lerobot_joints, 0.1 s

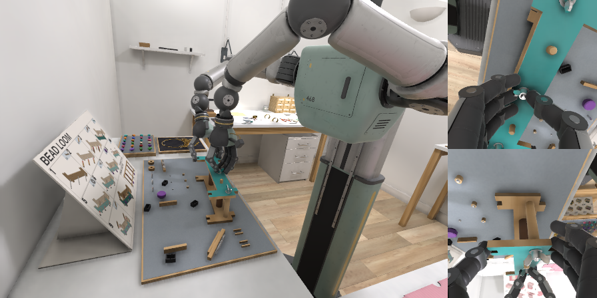R joints 102 79 -121 121 -48 18 -43, 415 -254 108, 4 58 -82, -100 8 1, 76, tips 0 -50 145, 23 44 147, 0 44 147, -23 46 146. L joints 112 -11 -115 95 -59 18 22, 421 -118 128, 0 0 -100, 99 11 0, 9, tips 0 14 145, 23 -11 146, 0 -14 147, -23 -12 146. Torso joints 757. Camera 720 466 456, -43 -82 -37, -90 43 9
{"right_j1.pos": 102.3, "right_j2.pos": 78.9, "right_j3.pos": -120.7, "right_j4.pos": 120.9, "right_j5.pos": -47.6, "right_j6.pos": 17.5, "right_j7.pos": -42.7, "right_grip.pos": 60, "right_thumb_x.pos": 0.0, "right_thumb_y.pos": -49.6, "right_thumb_z.pos": 144.9, "right_index_x.pos": 23.0, "right_index_y.pos": 44.2, "right_index_z.pos": 146.7, "right_middle_x.pos": 0.0, "right_middle_y.pos": 44.0, "right_middle_z.pos": 146.8, "right_ring_x.pos": -23.0, "right_ring_y.pos": 45.9, "right_ring_z.pos": 146.3, "left_j1.pos": 111.5, "left_j2.pos": -10.9, "left_j3.pos": -115.2, "left_j4.pos": 94.9, "left_j5.pos": -59.1, "left_j6.pos": 18.4, "left_j7.pos": 22.3, "left_grip.pos": 8, "left_thumb_x.pos": 0.0, "left_thumb_y.pos": 13.7, "left_thumb_z.pos": 145.1, "left_index_x.pos": 23.0, "left_index_y.pos": -11.5, "left_index_z.pos": 146.5, "left_middle_x.pos": 0.0, "left_middle_y.pos": -13.5, "left_middle_z.pos": 146.9, "left_ring_x.pos": -23.0, "left_ring_y.pos": -11.5, "left_ring_z.pos": 146.4, "t1.pos": 757.4}

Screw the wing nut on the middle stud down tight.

{"right_j1.pos": 102.3, "right_j2.pos": 78.9, "right_j3.pos": -120.7, "right_j4.pos": 120.9, "right_j5.pos": -47.6, "right_j6.pos": 17.5, "right_j7.pos": -43.0, "right_grip.pos": 67, "right_thumb_x.pos": 0.0, "right_thumb_y.pos": -54.6, "right_thumb_z.pos": 144.9, "right_index_x.pos": 23.0, "right_index_y.pos": 51.2, "right_index_z.pos": 146.7, "right_middle_x.pos": 0.0, "right_middle_y.pos": 52.0, "right_middle_z.pos": 146.8, "right_ring_x.pos": -23.0, "right_ring_y.pos": 51.9, "right_ring_z.pos": 146.3, "left_j1.pos": 111.5, "left_j2.pos": -11.0, "left_j3.pos": -115.4, "left_j4.pos": 94.8, "left_j5.pos": -59.0, "left_j6.pos": 18.5, "left_j7.pos": 21.6, "left_grip.pos": 8, "left_thumb_x.pos": 0.0, "left_thumb_y.pos": 14.7, "left_thumb_z.pos": 145.1, "left_index_x.pos": 23.0, "left_index_y.pos": -13.5, "left_index_z.pos": 146.5, "left_middle_x.pos": 0.0, "left_middle_y.pos": -12.8, "left_middle_z.pos": 146.0, "left_ring_x.pos": -23.0, "left_ring_y.pos": -13.5, "left_ring_z.pos": 146.4, "t1.pos": 757.2}
